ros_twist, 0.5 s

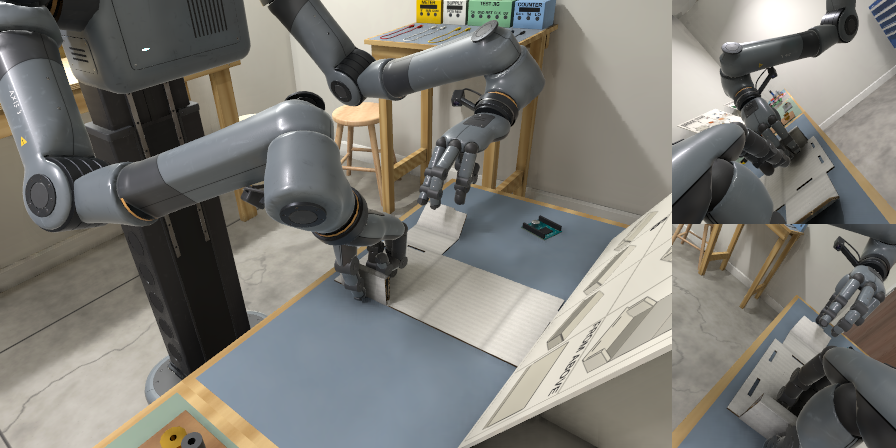R 552 -75 18, 0 1 -100, -2 100 1, 19, tips 16 27 124, 25 62 124, 6 64 124, -13 40 66. L 550 120 54, 1 -41 -91, -1 91 -41, 84, tips 17 3 124, 28 -96 127, 6 -99 125, -13 -40 67. Base. Camera 884 -459 418, -60 61 -52, 74 66 -8

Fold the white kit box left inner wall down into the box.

right_twist: {linear: {x: 0.000, y: 0.000, z: 0.000}, angular: {x: 0.00, y: 0.00, z: 0.00}}
right_gripper: {position: 0.020}
right_thumb: {thumb_x: 0.000, thumb_y: 0.000, thumb_z: 0.000}
right_index: {index_x: 0.000, index_y: 0.000, index_z: 0.000}
right_middle: {middle_x: 0.000, middle_y: 0.000, middle_z: 0.000}
right_ring: {ring_x: 0.000, ring_y: 0.000, ring_z: 0.000}
left_twist: {linear: {x: -0.002, y: 0.002, z: -0.029}, angular: {x: -0.01, y: 0.01, z: 0.00}}
left_gripper: {position: 0.049}
left_thumb: {thumb_x: 0.000, thumb_y: -0.030, thumb_z: 0.000}
left_index: {index_x: -0.003, index_y: 0.035, index_z: 0.000}
left_middle: {middle_x: 0.000, middle_y: 0.039, middle_z: 0.000}
left_ring: {ring_x: 0.000, ring_y: 0.000, ring_z: 0.000}
cmd_vel: {linear: {x: 0.000, y: 0.000}, angular: {z: 0.000}}
